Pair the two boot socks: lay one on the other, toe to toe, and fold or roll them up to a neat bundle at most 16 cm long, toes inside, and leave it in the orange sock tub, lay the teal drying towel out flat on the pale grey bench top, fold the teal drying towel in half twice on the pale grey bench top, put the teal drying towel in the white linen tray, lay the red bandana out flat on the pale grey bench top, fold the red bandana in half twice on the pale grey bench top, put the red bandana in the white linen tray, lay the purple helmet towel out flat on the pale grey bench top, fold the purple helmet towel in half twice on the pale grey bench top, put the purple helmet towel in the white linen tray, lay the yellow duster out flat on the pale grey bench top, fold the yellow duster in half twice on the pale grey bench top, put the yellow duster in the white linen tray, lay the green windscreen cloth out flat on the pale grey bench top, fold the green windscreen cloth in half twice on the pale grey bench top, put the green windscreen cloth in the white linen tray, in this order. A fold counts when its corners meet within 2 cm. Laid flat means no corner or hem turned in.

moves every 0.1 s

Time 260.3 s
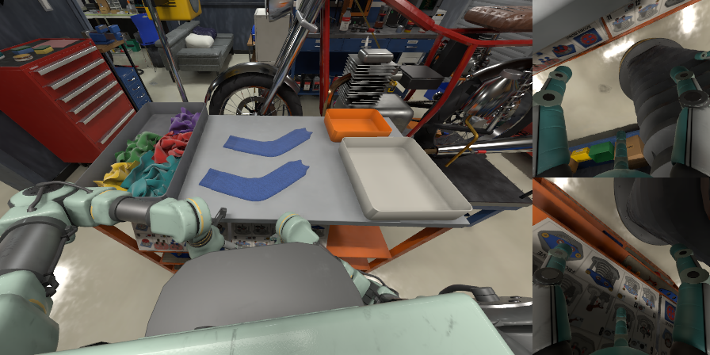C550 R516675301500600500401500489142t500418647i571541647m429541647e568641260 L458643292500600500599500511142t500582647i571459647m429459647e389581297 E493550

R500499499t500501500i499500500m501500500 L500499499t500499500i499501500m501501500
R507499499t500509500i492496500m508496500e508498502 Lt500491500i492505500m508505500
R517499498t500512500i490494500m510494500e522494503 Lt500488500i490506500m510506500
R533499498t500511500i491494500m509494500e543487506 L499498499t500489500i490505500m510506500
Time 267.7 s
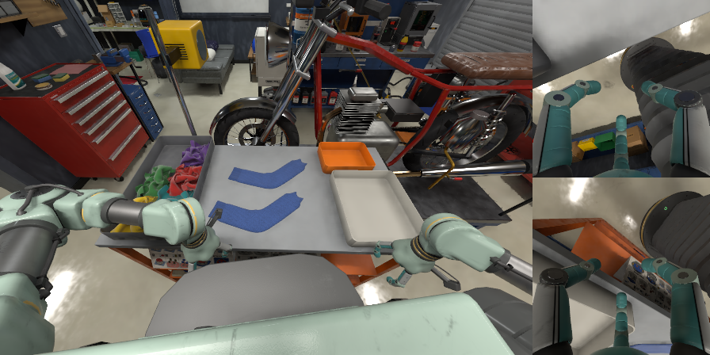C550 R596652288500600500401500489066t500459646i535521647m465521647e636582233 L455642292500600500599500511066t500541646i536479647m464479647e385581297 E493550

hold
hold
hold
hold
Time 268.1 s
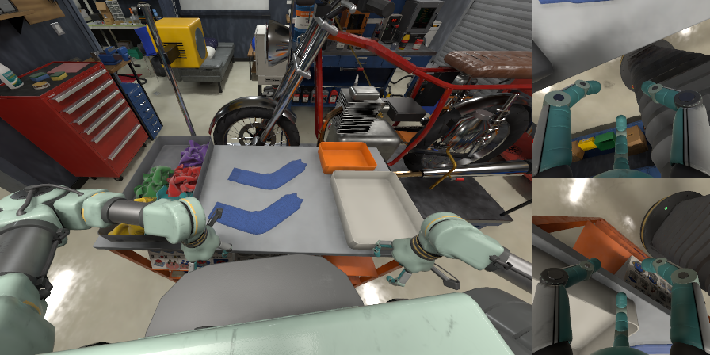C550 R596652287500600500401500489066t500459646i535521647m465521647e636582230 L455642291500600499599500511066t500541646i536479647m464479647e385580294 E493550

hold
hold
hold
hold
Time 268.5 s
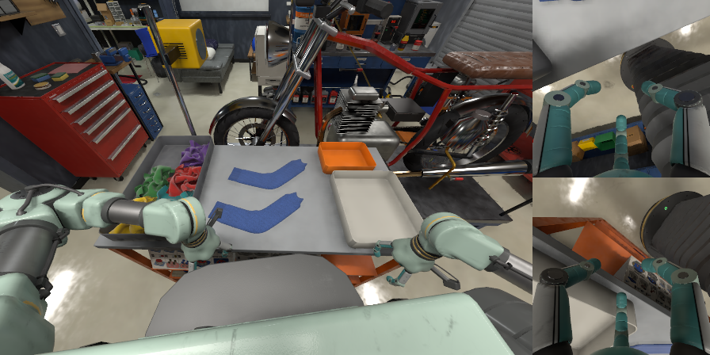C550 R596652287500600500401500489066t500459646i535521647m465521647e636582231 L455642291500600500599500511066t500541646i536479647m464479647e385580295 E493550

Re494516494
Re486531487 L499499498
Re480543483
Re477545485
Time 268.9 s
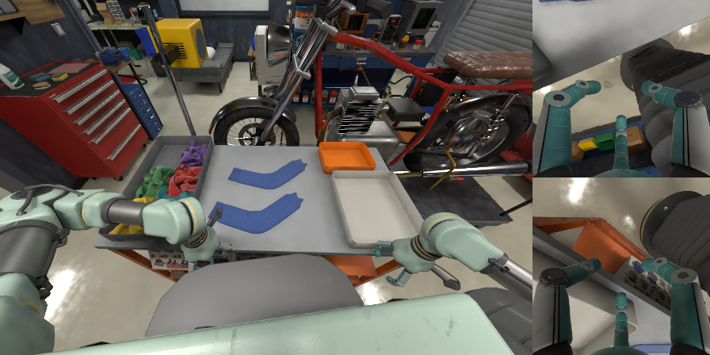C550 R596652287500600500401500489066t500459646i535521647m465521647e633589228 L455642291500600500599500511066t500541646i536479647m464479647e385581294 E493550

Re475544489
Re473543491
Re472541494
R499499499e472538496
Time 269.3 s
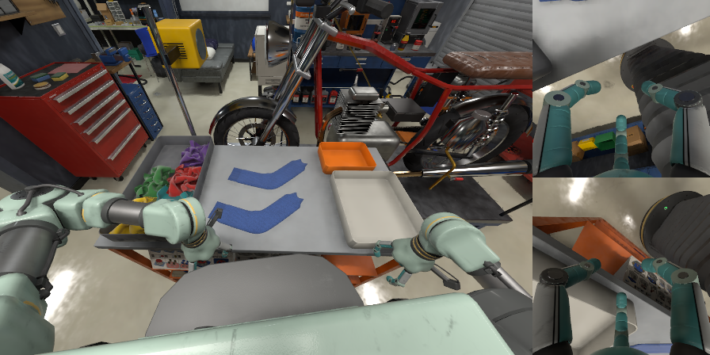C550 R596652287499600500401499489066t500459646i535521647m465521647e624604224 L455642291500600499599500511066t500541646i536479647m464479647e385581294 E493550

R501495499t500505500i496497500m504497500e480527500 L499498502500498500500t500495500i496503500m504502500
R504488499 L499496506500494500500
R509478501t500505500i495497500m505497500 L498492513500488500500t500495500i496502500m504502500
R512470503t500501500i498499500m502499500 L498489520500482500500t500499500i499500500m501501500
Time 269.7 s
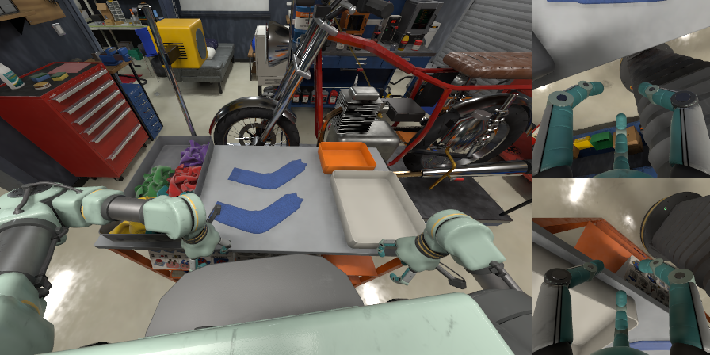C550 R597649287500600500401500489057t500463646i532518647m468518647e621608224 L455641293500600499599500516058t500536646i532482647m467481647e385579295 E493550

R513464505t500509498i488493496m512493496e527465513 L497487525500478500500t500492498i489506497m511506497
R512462505t500502500i498499500m502499500e526464514 L497486526500476500500t500498500i497501500m503502500
R510464505t500509498i489494497m511493497e522466514 L496485526501476500500t500490498i488507497m512507497
R507467504t500497501i504502501m496502501e519468513 L496485525501476500500t500502501i503498501m497499501
